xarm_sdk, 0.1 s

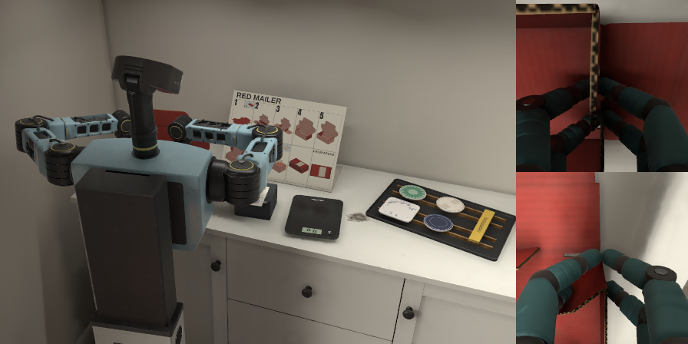R 433 31 48, 0 0 -100, -100 -3 0, 0, tips 19 -8 131, 19 7 131, -19 9 132, -19 -39 131. L 498 254 19, 2 1 -100, -1 100 1, 0, tips 19 1 128, 19 -12 127, -19 -6 130, -19 6 130. Base. Camera -1089 -471 1056, 85 14 -51, 17 -99 1
right.set_servo_cartesian([433.0, 31.5, 48.2, 180.0, 0.2, -88.4])
right.set_gripper_position(0)
right.move_thumb(18.7, -7.9, 131.3)
right.move_index(18.6, 7.3, 131.5)
right.move_middle(-18.6, 8.6, 132.3)
right.move_ring(-18.6, -38.5, 131.0)
left.set_servo_cartesian([497.7, 253.8, 19.2, 179.7, 1.2, -179.6])
left.set_gripper_position(0)
left.move_thumb(19.1, 1.4, 128.1)
left.move_index(18.6, -12.1, 127.4)
left.move_middle(-18.6, -6.1, 129.8)
left.move_ring(-18.6, 6.2, 129.9)
base.move(0.0, 0.0, 0.0)

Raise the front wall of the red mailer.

right.set_servo_cartesian([434.5, 32.2, 47.4, 179.9, 0.2, -88.4])
right.move_thumb(18.7, -4.0, 129.3)
right.move_index(18.6, 1.0, 128.5)
right.move_middle(-18.6, -0.3, 128.2)
right.move_ring(-18.6, -30.5, 130.5)
left.set_servo_cartesian([497.5, 254.9, 10.4, 179.6, 0.3, -179.6])
left.move_thumb(19.4, -11.1, 120.8)
left.move_index(18.6, 1.7, 121.4)
left.move_middle(-18.6, 23.1, 110.3)
left.move_ring(-18.6, -23.5, 110.0)
base.move(-0.1, 0.1, 0.0)
